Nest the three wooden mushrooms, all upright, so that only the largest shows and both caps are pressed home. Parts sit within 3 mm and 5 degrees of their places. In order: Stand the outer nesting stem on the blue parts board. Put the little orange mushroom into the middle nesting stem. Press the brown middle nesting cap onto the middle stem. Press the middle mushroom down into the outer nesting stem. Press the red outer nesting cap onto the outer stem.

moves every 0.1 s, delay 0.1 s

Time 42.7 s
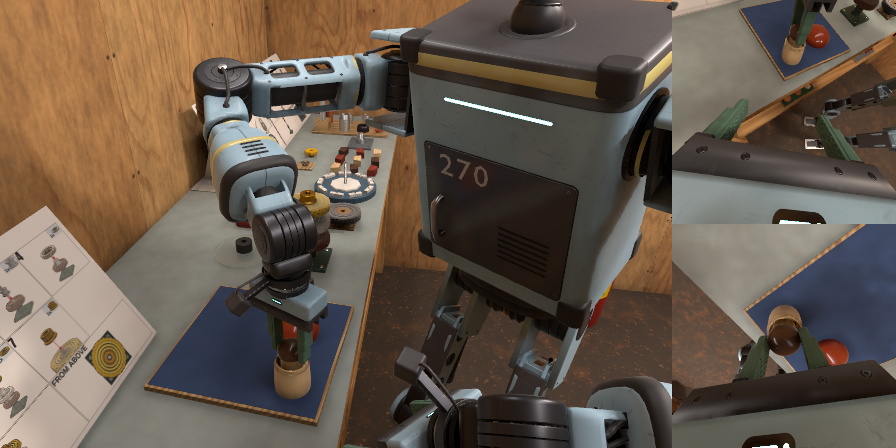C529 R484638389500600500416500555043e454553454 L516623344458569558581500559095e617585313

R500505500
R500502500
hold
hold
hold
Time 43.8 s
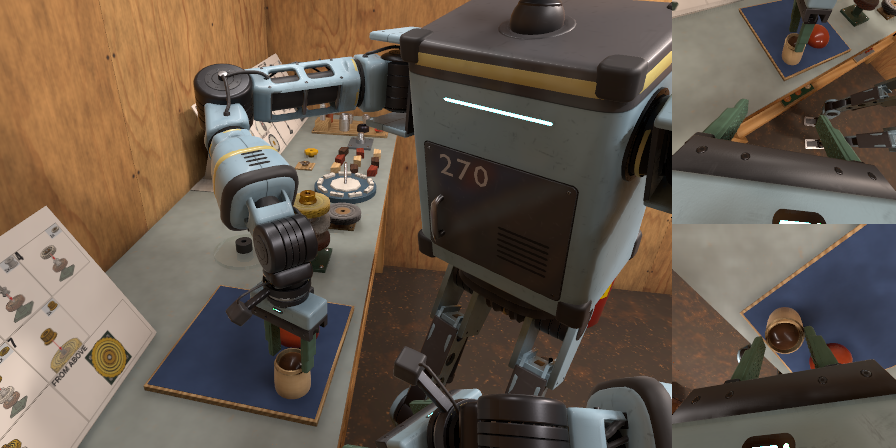C529 R484642390500600500416500555056e454555453 L516623344458569558581500559095e617585313

R501476516500500500540
R501488534500500500537
R500499547
R500502551
R500506548e495499541
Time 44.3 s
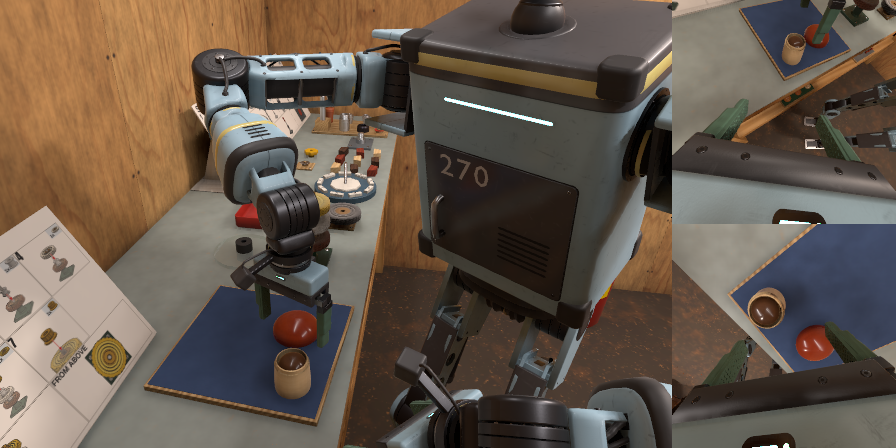C529 R484635402500600500416500555110e450551466 L516624344458569558581500559095e617585313

R500514542
R500518530
R500519519
R499515510
R499507505
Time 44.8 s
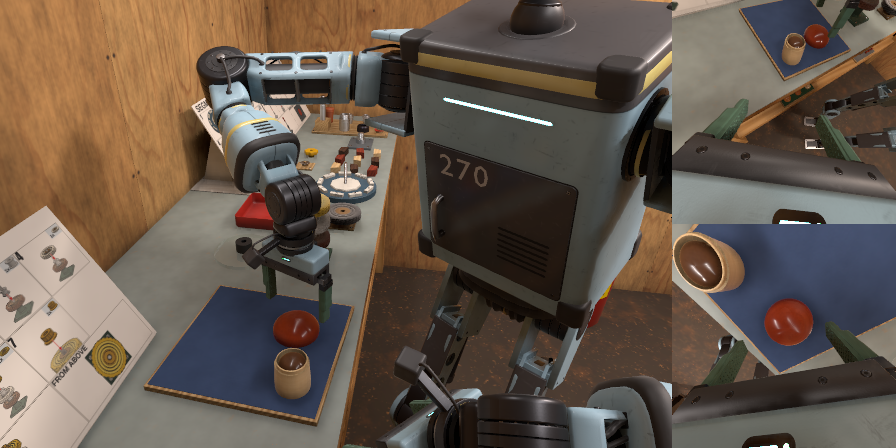C529 R484641422500600500416500555110e449554482 L516623344458569558581500559095e617585313

hold
hold
hold
hold
R500510500
R499519500
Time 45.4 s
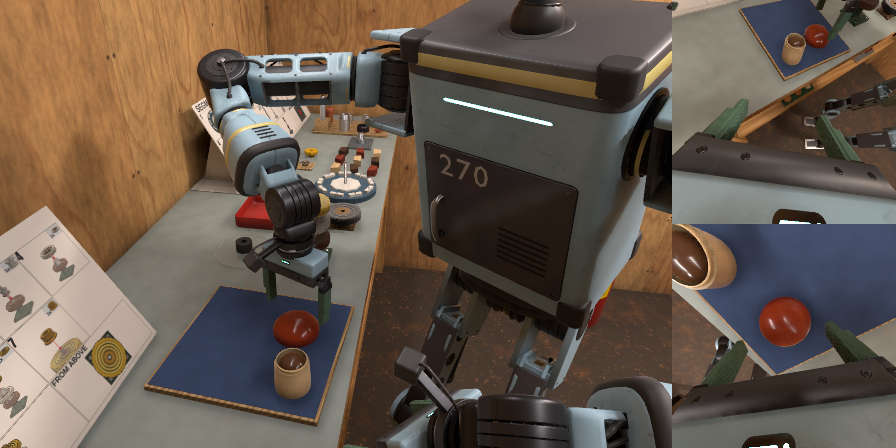C529 R484643423500600500416500555110e449555483 L516623344458569558581500559095e617585313

R499523501
R499521501
R500519500
R500516500
R500509499
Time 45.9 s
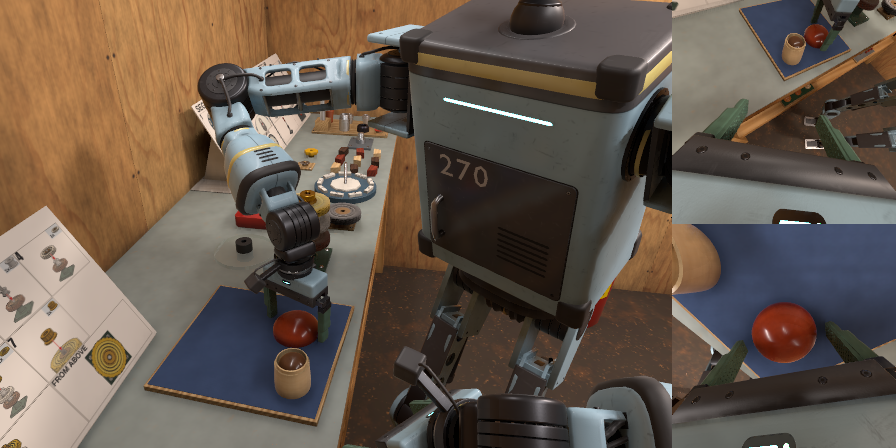C529 R483655423500600500416500555110e449561481 L516623344458569558581500559095e617585313

hold
hold
hold
R500500500500500500468
hold
hold
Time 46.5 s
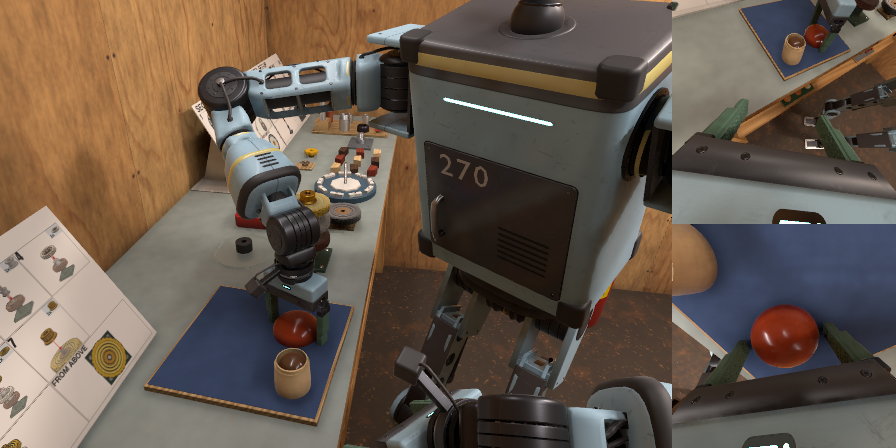C529 R483656423500600500416500555097e449562480 L516623344458569558581500559095e617585313

hold
hold
hold
R501491500e499492500
R501476500
R500461497
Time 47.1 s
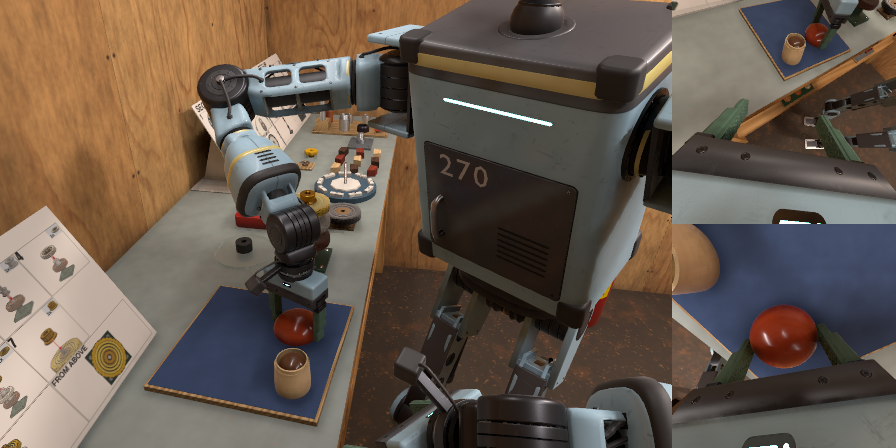C529 R484653423500600500416500555087e449561480 L516624344458569558581500559095e617585313

R500453493
R499459480
R497476462
R495490449e503493455
R493493446e506495454
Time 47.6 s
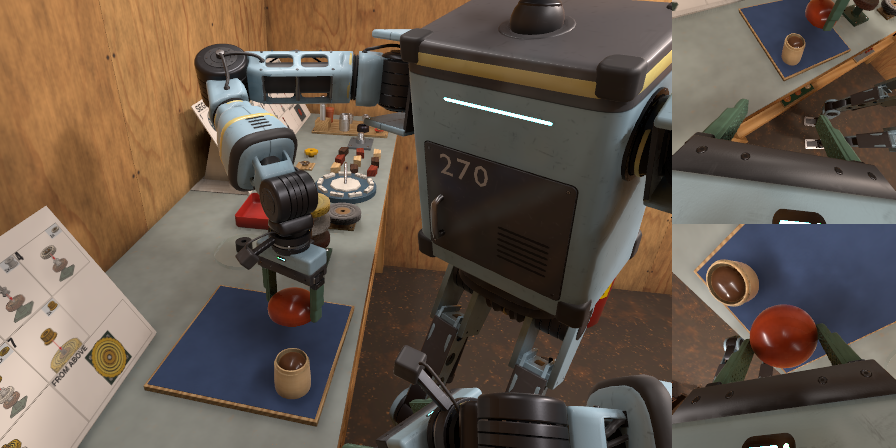C529 R483635411500600500416500555087e449551477 L516623344458569558581500559095e617585313

R493494448e508498458
R495495452
R496497460
R497496469
R498498481
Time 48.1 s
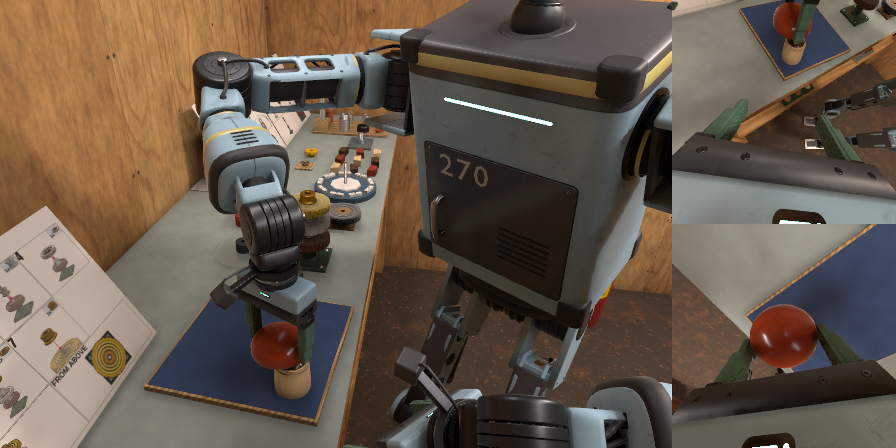C529 R480633386500600501416500555087e453550455 L516624344458569558581500559095e617585313

R499499492
R499500499
hold
hold
hold
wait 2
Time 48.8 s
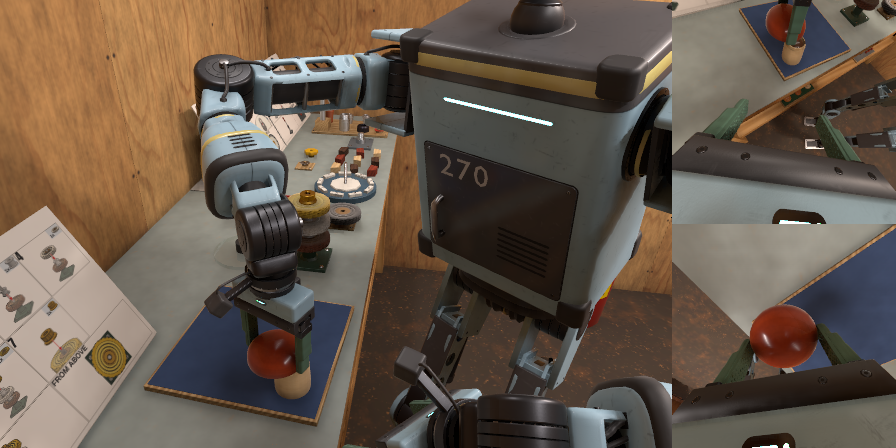C529 R480632383500600500416500555087e455551451 L516623344458569558581500559095e617585313

R506506509
R512512517
R512514517
R508511511
R504511507
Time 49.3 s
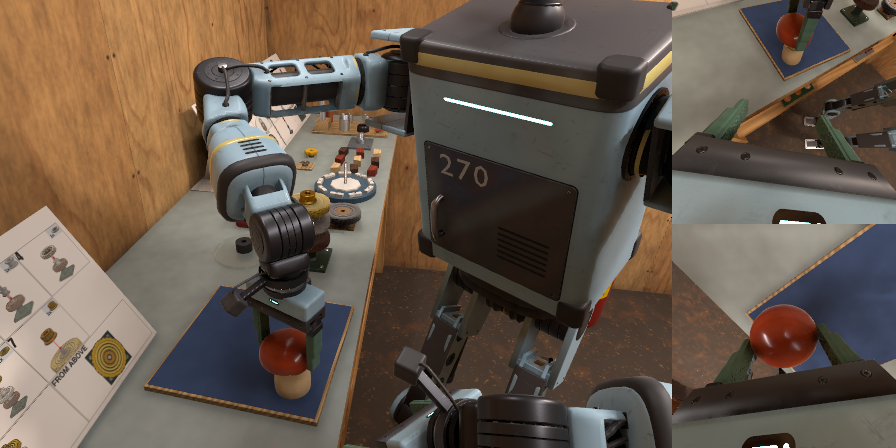C529 R483637388500600500416500555087e454553453 L516623344458569558581500559095e617585313

R501511504
R500510501
R500508499
R500505498
R500502499
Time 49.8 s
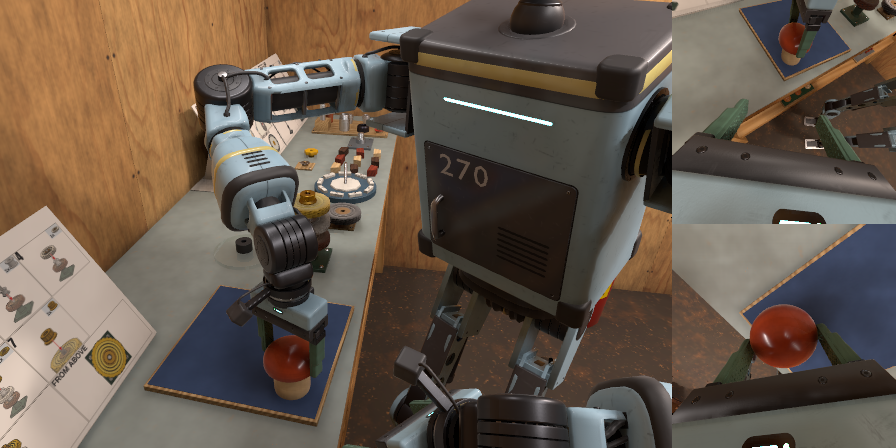C529 R484642390500600500416500555087e454556454 L516623344458569558581500559095e617585313

hold
hold
R500503500
R500506500
R500508501
R500509501
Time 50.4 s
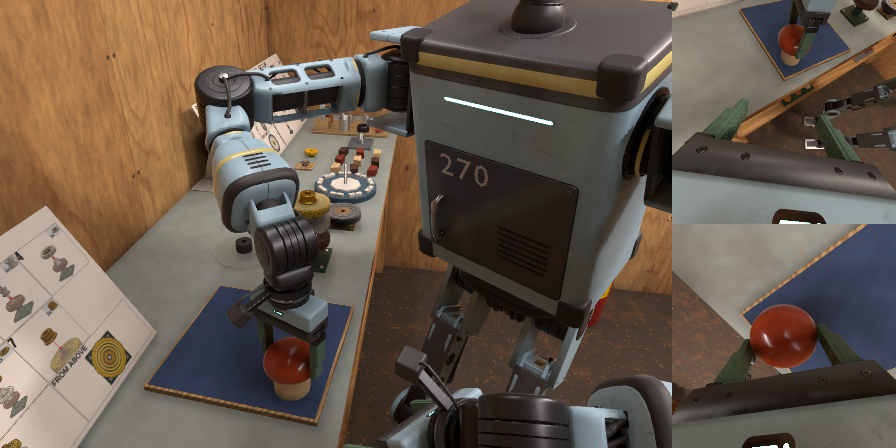C529 R484643389500600500416500555087e454556453 L516623344457569558581500559095e617585313

R500509501
hold
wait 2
R499503501
R499500501500501500523
R499499501
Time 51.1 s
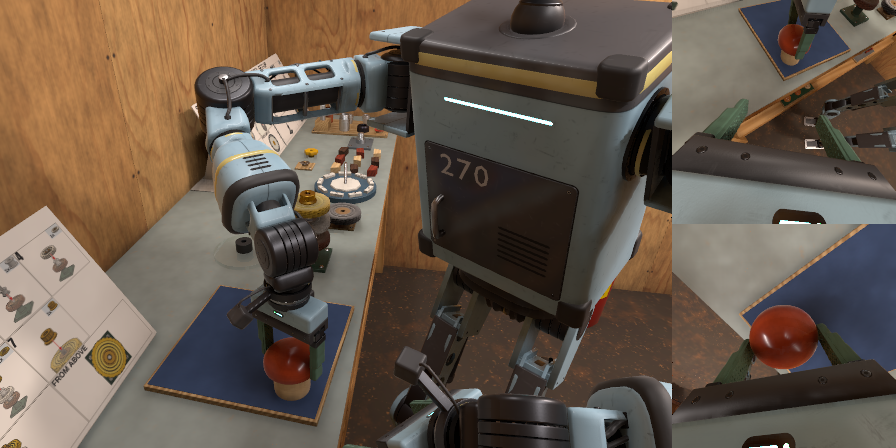C529 R484643389500600500416500555087e454557453 L516624344458569558581500559095e617585313

R500499500500500500500
R500499500
R500497500e500495498
R500484501
R503470504
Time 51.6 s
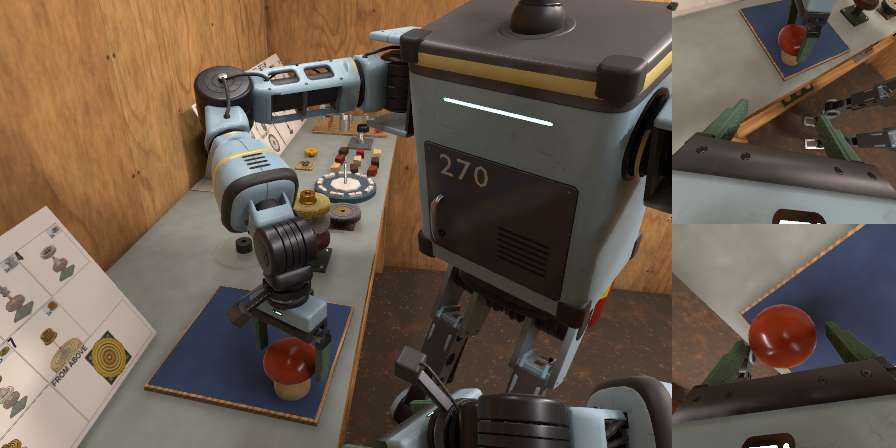C529 R484643390500600500417500555110e454556454 L516623344458569558581500559095e617585313

R506460511
R511459519
R516463524
R519469526e498479517
R516477522
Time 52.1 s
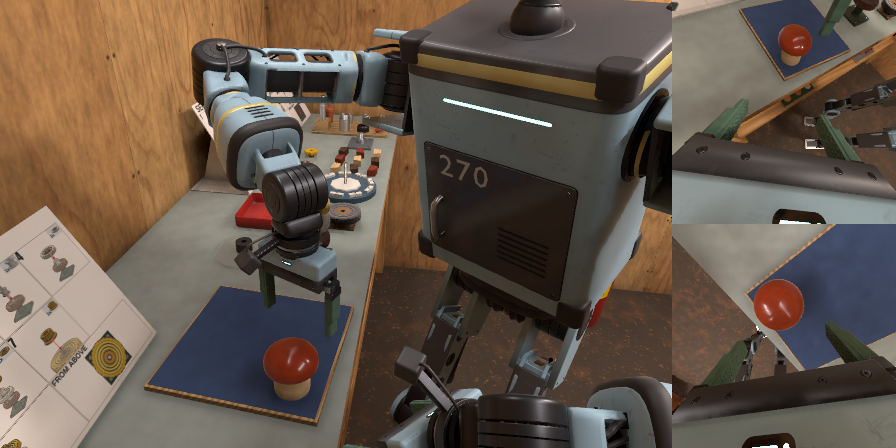C529 R488623397500600499417500555110e452545461 L516623344458569558581500559095e617585313

R512483517
R507491510
R503497504
hold
R500500500
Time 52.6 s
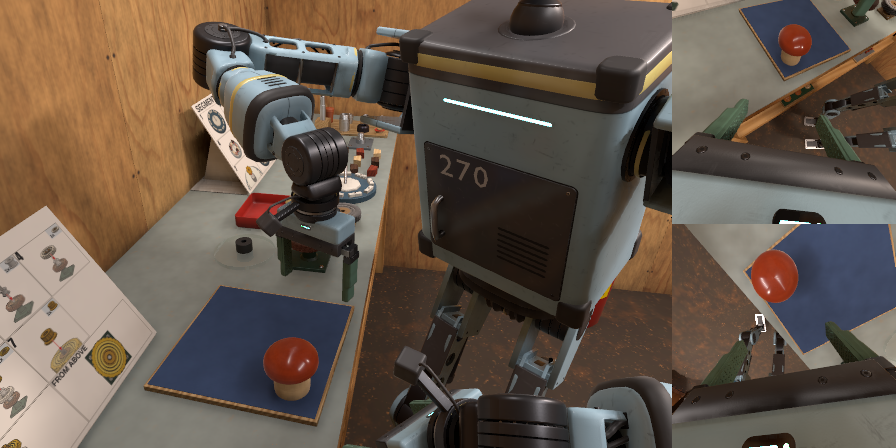C529 R494616405500600500417500555110e451540466 L516623344458569558581500559095e617585313

hold
hold
hold
hold
hold
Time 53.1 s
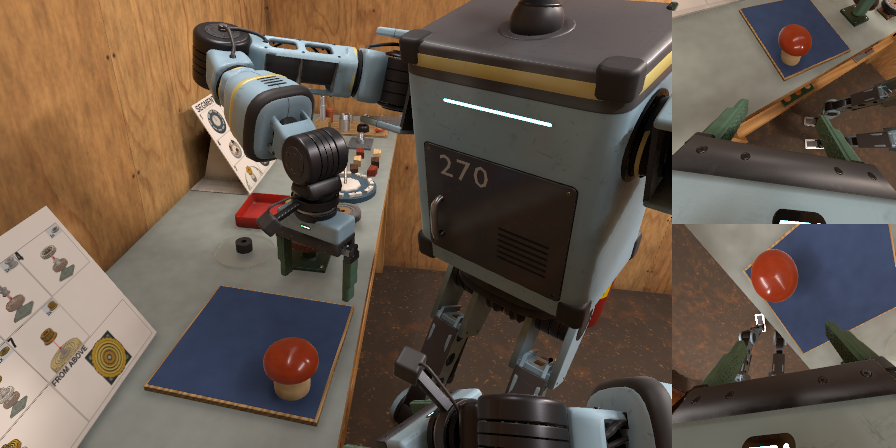C529 R494616405500600500417500555110e451540466 L516623344458569558581500559095e617585313

hold
hold
hold
hold
hold
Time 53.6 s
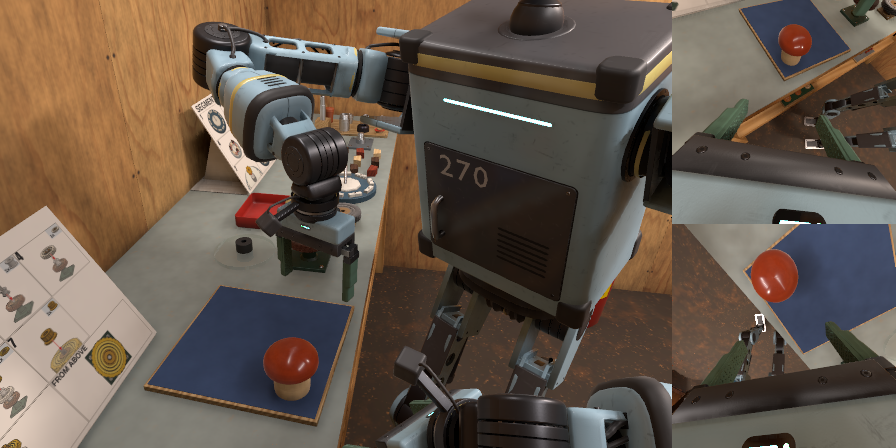C529 R494616405500600500417500555110e451540466 L516623344458569558581500559095e617585313

done
